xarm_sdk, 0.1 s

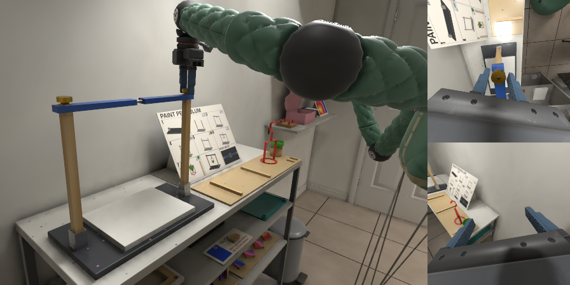R 573 -517 407, 84 43 -34, 54 -76 36, 110. L 830 377 376, 0 0 -100, -86 50 0, 38. Base. Camera 379 1115 465, 41 -87 -28, -90 -44 6
right.set_servo_cartesian([573.4, -516.8, 407.4, 133.4, -60.2, 77.9])
right.set_gripper_position(850)
left.set_servo_cartesian([830.2, 377.0, 376.0, -179.9, 0.1, -120.3])
left.set_gripper_position(296)
base.move(0.0, 0.0, 0.0)

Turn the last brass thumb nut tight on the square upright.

right.set_servo_cartesian([573.1, -517.1, 407.7, 133.3, -60.2, 78.0])
left.set_servo_cartesian([830.4, 377.1, 376.5, -180.0, 0.1, -93.1])
base.move(0.1, 0.0, 0.0)
